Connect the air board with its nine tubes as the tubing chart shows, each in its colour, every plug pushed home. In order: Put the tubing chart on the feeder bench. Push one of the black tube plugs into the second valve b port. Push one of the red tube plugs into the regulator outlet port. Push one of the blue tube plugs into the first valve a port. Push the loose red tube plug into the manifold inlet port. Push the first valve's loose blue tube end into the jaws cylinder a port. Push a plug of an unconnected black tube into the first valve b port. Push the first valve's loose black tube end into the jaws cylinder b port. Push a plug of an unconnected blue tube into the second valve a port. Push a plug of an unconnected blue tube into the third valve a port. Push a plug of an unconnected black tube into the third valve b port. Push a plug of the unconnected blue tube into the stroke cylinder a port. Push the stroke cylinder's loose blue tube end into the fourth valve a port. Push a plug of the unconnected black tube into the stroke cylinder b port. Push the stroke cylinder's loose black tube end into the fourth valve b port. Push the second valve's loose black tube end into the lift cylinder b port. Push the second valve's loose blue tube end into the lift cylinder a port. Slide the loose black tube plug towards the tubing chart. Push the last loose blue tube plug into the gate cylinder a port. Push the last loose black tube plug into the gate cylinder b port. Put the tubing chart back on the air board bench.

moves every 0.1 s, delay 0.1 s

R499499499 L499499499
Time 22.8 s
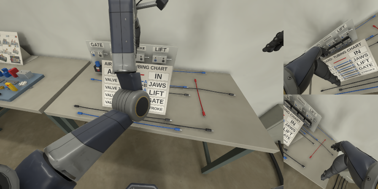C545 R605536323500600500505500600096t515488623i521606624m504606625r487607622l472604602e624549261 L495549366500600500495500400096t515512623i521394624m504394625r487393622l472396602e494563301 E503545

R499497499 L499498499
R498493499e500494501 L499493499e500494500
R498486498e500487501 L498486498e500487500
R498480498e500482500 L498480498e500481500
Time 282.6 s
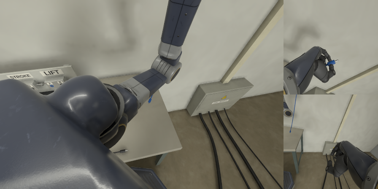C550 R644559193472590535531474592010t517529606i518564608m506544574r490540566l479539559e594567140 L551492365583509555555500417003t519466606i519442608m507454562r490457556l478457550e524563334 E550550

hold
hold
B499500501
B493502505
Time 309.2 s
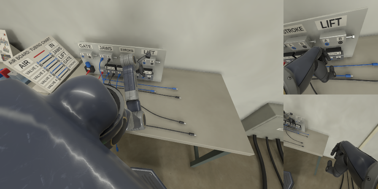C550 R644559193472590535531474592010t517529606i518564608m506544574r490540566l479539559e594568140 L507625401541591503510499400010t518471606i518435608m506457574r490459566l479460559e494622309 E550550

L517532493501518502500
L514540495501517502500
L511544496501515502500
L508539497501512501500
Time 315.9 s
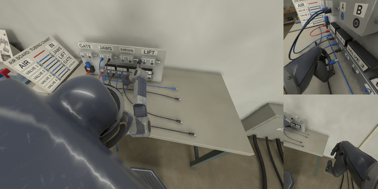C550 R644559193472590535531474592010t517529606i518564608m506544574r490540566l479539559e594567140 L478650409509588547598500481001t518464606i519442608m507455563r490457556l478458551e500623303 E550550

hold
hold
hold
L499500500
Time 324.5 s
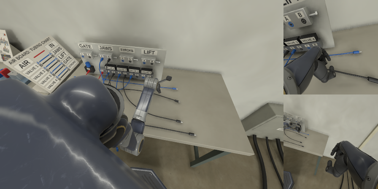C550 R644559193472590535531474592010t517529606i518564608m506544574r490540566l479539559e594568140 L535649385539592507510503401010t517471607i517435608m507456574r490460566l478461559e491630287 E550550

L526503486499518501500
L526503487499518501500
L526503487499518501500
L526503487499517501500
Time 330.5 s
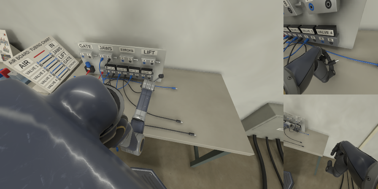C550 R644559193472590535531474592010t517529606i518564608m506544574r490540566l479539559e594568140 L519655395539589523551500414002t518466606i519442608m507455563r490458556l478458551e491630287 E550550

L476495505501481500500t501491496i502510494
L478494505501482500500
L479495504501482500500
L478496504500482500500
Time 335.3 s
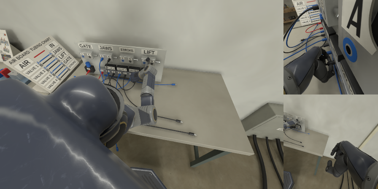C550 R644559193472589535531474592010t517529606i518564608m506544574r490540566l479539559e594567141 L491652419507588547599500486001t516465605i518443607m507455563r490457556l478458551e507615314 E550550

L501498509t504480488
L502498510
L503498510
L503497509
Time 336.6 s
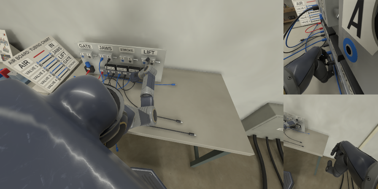C550 R644559193472590535531474592010t517529606i518564608m506544574r490540566l479539559e594567140 L491652419507588548599500485001t515465605i518442607m507455563r490457556l478458551e507615312 E550550

hold
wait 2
Lt504483491i504517489
Lt502492496i502508496
Lt500501500i500500501
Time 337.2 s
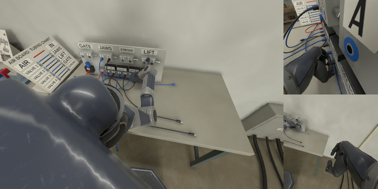C550 R644559193472590535531474592010t517529606i518564608m506544574r490540566l479539559e594567140 L491652418507587548599500485001t515465605i518442607m507455563r490457556l478458551e506616312 E550550

L498500500t500502500i500499500
Lt500503500i499498499
Lt500504500i499497499
Lt500504500i499497499
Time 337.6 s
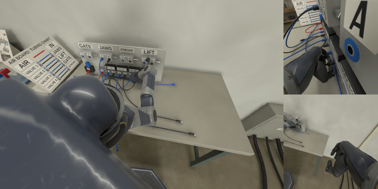C550 R644559193472590535531474592010t517529606i518564608m506544574r490540566l479539559e594567140 L491652419507587548599500485005t515468606i518440608m507455563r490457556l478458551e506616312 E550550

hold
Lt500500499i500498500
Lt500499500
L499499499
L498490496i499498501
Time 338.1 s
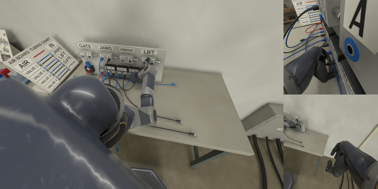C550 R644559193472590535531474592010t517529606i518564608m506544574r490540566l479539559e594567140 L491652418507587548599500485009t515471605i518438607m507455563r490457556l478458551e506616312 E550550

L497479490i499498501m500500501r500500501l500500501
L498475479499502500500t501500500m500501505r500501502l501502503
L502477468499505500500t502500501m500502507r500502506l500501503
L506484458500509500500m500502508r500501504l501502505
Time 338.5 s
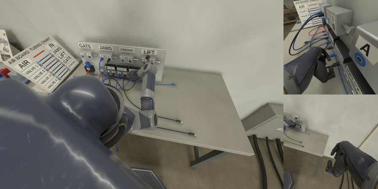C550 R644559192472590535531474592010t517529606i518564608m506544574r490540566l479539559e594567140 L491643411508588547599500483009t516470606i517436608m507456566r490458558l478459553e507618308 E550550

L510491452499513501500m500500506
L511494449499514501500m500499504r500500502l500500503
L511495448499514501500r500500502l500500502
L511495448499514501500m499500502
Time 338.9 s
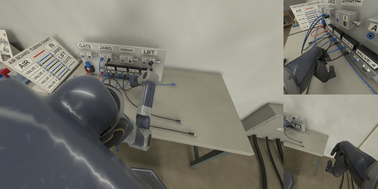C550 R644559193472590535531474592010t517529606i518564608m506544574r490540566l479539559e594567140 L495639393515588545594501467009t517470607i517435608m507457573r490459562l478460557e500627290 E550550

L512495449498514501500r500500502
L512495450498514501500r500500502l501500501
L513495450498515500500
L515496451498516500500
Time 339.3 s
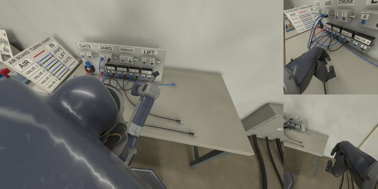C550 R644559193472590535531474592010t517529606i518564608m506544574r490540566l479539559e594567140 L502636367523589540584503445009t517470607i517435608m506457574r490459565l478460559e481632275 E550550

L517497455498517501500r500501501
L520499467498518501500l500501501
L524500481498518501500
L528501499498519501500
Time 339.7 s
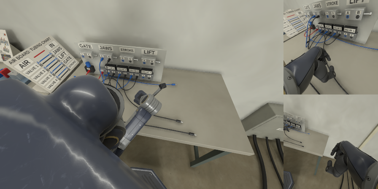C550 R645559193472590535531474592010t517529606i518564608m506544574r490540566l479539559e595567141 L511634350531590531567503425009t517470607i517435608m506457574r490460566l479461560e464631269 E550550

L531502517499519501500
L530504532499517501500
L528504542499515500500
L526504547499513500500
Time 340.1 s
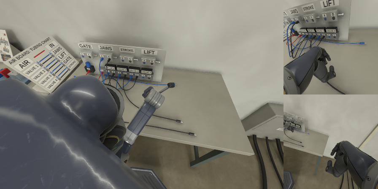C550 R645559193472590535531474592010t517529606i518564608m506544574r490540566l479539559e595567140 L523635356535591521546502411009t517470607i517435608m506457574r490460566l478461560e473632272 E550550

L525504548500512500500
L525504548500512500500
L525503548500512500500
L524503548500512501500
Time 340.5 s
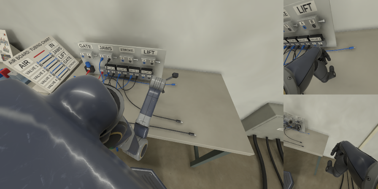C550 R644559193472590535531474592010t517529606i518564608m506544574r490540566l479539559e594567140 L537637379538592510525501403009t517470607i517435608m506457574r490460566l478461560e494630283 E550550

L524503548500512501500
L525503547500512500500
L525505546500512500500
L526512542500511500500
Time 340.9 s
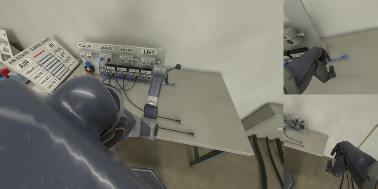C550 R644559193472590535531474592010t517529606i518564608m506544574r490540566l479539559e594567140 L548639397538592503508500400009t517470607i517435608m506457574r490460566l478461560e508621300 E550550

L527520535501509500500
L522525522501505500500
L514527508
L506519501
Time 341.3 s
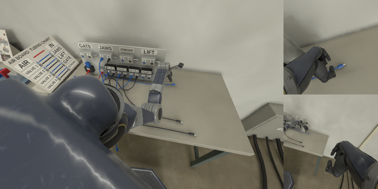C550 R644559192472590535531474592010t517529606i518564608m506544574r490540566l479539559e594567140 L560648412538593497494500400009t517470607i517435608m506457574r490460566l478461560e512611314 E550550

L501508499500500500500
L499501499500500500500
hold
L499501500t500502500i500498500
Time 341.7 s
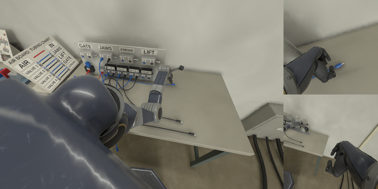C550 R644559192472590535531474592010t517529606i518564608m506544574r490540566l479539559e594567140 L562651412538593497494500400009t517470607i517435608m506457574r490460566l478461560e512611314 E550550

L501508500500499500500
L505516499500498500500
L507520498501497500500
L508520497
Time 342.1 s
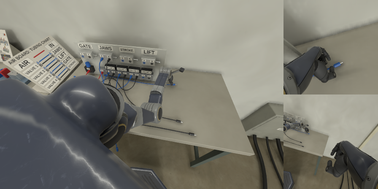C550 R644559192472590535531474592010t517529606i518564608m506544574r490540566l479539559e594567140 L563655412538593498495500400012t517472607i517433608m506457574r490460566l478461560e512611314 E550550

L506516497500499500500
L504511499
L503509500
L503509500
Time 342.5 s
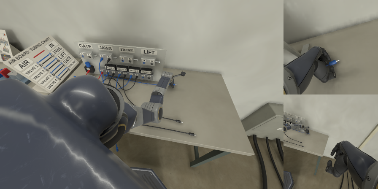C550 R644559192472590535531474592010t517529606i518564608m506544574r490540566l479539559e594567140 L566663411538593499498500400012t517472607i517433608m506457574r490460566l478461560e513610314 E550550

L501505500
L499502500
Lt500501500
hold
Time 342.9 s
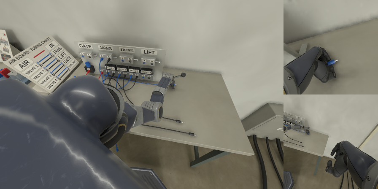C550 R644559193472590535531474592010t517529606i518564608m506544574r490540566l479539559e594567140 L567665412538593499498500400012t517472606i518433608m506457574r490460566l478461560e513610315 E550550

Lt500498500i500503500
Lt500495500i500505500
hold
Li501505500
Li501505500
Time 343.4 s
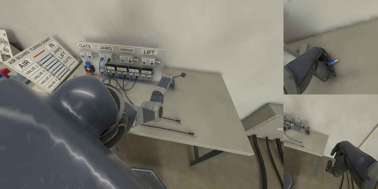C550 R644559193472590535531474592010t517529606i518564608m506544574r490540566l479539559e594567140 L567665412538593500498501400006t517468606i518437608m506457574r490460566l478461560e513610315 E550550

Li501505500
Li500501500
Lt501496498i501506497m500499499r500500499l500499499
L498501499t502487493i503513491m501500497r500500497l501500497
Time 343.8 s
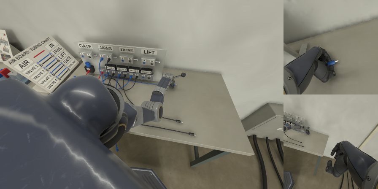C550 R644559193472590535531474592010t517529606i518564608m506544574r490540566l479539559e594567140 L567665412538593500498501400004t517468606i519441608m506457574r490460566l478461560e513610315 E550550

L500494498500500497500t503480488i504520486
L503484498500500493500t502484491i501516489m500500497r500500497l501499497
L514479491500501493500t503486494i496512494m500500497r500500497l501499497
L528478482500502495500t503491497i499509497m500500497
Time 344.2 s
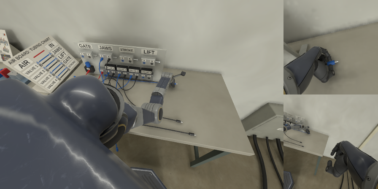C550 R644559192472590535531474592010t517529606i518564608m506544574r490540566l479539559e594567140 L569661411543590500498501400001t517466605i520443606m506457571r490460562l479461557e513611313 E550550

L536479475500503497500m500500497r500500497l500500498
L539478473500503498500m500500497r500499497l500500498e517496487
L536473474499502497500i502510494m500500497l500500498
L531465476499502495500m500500497r500499497l500499498
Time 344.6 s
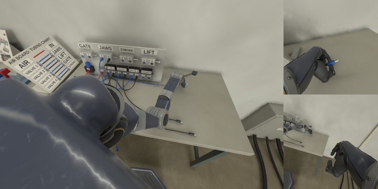C550 R644559192472590535531474592010t517529606i518564608m506544574r490540566l479539559e594567140 L584652401547588498494501400002t518466606i518442608m506457567r490460559l479460554e518611308 E550550

L524458478500501493500
L518454478500501493500m500499498r500499498l500499498
L514453479499501492500t502489494i503512493m500499498l500499499
L513452481499500492500t502486492i503514491r500498499
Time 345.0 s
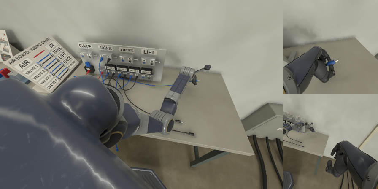C550 R644559193472590535531474592010t517529606i518564608m506544574r490540566l479539559e594567140 L597632389556583497492501400002t518466606i518442608m506456564r490459557l478459551e523610302 E550550

L510452482499500492500t502484491i502516490m500499499
L508451483499500491500i498515490
L507451484499500491500t503485492
L508450484499500491500t503488494i503513493m500500499r499499499l500499499
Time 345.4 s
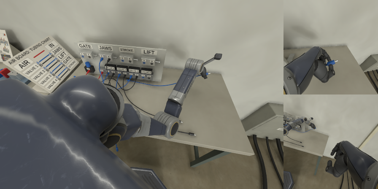C550 R644559193472590535531474592010t517529606i518564608m506544574r490540566l479539559e594567140 L602610381566575496493501400002t517465605i518442608m506455563r490457556l478458551e526608298 E550550

L508451484499500492500t502492496i502509495
L508451483500499492500
L508451483500499491500
L508452482499500491500
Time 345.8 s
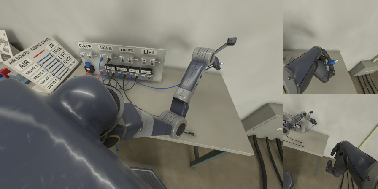C550 R644559193472590535531474592010t517529606i518564608m506544574r490540566l479539559e594567140 L607588374575566496494501400002t518465605i519442608m506455562r489456555l478457550e532604297 E550550

L507451484499499491500
L506450486500497490500
L505450486501497490500e515481492
L505450487501496490500
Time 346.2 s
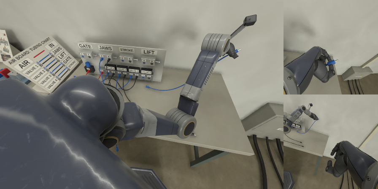C550 R644559193472590535531474592010t517529606i518564608m506544574r490540566l479539559e594567140 L611565367584554498497501400002t518465605i519442608m506455562r489456555l478457550e537597295 E550550

L505449488501494489500
L504448489501493488500
L502448491502492487500
L501450492502491487500
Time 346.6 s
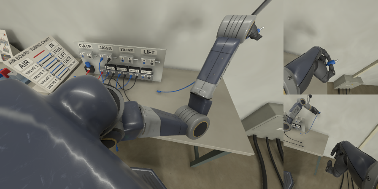C550 R644559193472590535531474592010t517529606i518564608m506544574r490540566l479539559e594567140 L613542362592538508507502400002t518465605i519442608m506455562r489456555l478457550e543588291 E550550

L499450493502490487500
L497449494502489486500
L490452496503488486500
L481458497503487487500
